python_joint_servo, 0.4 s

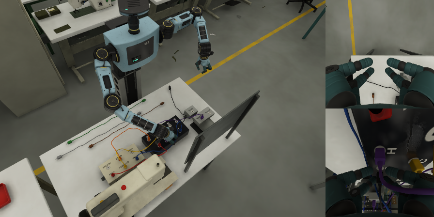R joints 68 25 -89 58 105 -57 -157, 565 -72 95, 0 50 -87, -100 0 0, 20, tips 19 -19 109, 19 18 108, -19 14 130, -19 -13 130. L joints 83 100 -92 134 -105 89 35, 319 408 228, 1 19 -98, 100 0 1, 24, tips 19 20 109, 19 -20 109, -19 -21 131, -19 21 131. Torso joints 796. Base. Camera 954 -541 1306, -41 38 -83, 61 79 6
right.servo_j([1.178, 0.436, -1.549, 1.017, 1.840, -1.001, -2.746])
right.gripper.move(0.020)
right.move_thumb(0.019, -0.019, 0.109)
right.move_index(0.019, 0.018, 0.108)
right.move_middle(-0.019, 0.014, 0.130)
right.move_ring(-0.019, -0.013, 0.130)
left.servo_j([1.452, 1.746, -1.604, 2.340, -1.825, 1.551, 0.610])
left.gripper.move(0.024)
left.move_thumb(0.019, 0.020, 0.109)
left.move_index(0.019, -0.020, 0.109)
left.move_middle(-0.019, -0.021, 0.131)
left.move_ring(-0.019, 0.021, 0.131)
torso.move(0.796)
base.move(0.000, 0.000, 0.000)

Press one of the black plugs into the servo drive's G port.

right.servo_j([1.175, 0.441, -1.546, 1.015, 1.841, -1.003, -2.753])
right.gripper.move(0.021)
right.move_index(0.019, 0.018, 0.109)
right.move_middle(-0.019, -0.002, 0.123)
right.move_ring(-0.019, 0.003, 0.123)
left.servo_j([1.452, 1.744, -1.604, 2.338, -1.824, 1.552, 0.611])
left.gripper.move(0.023)
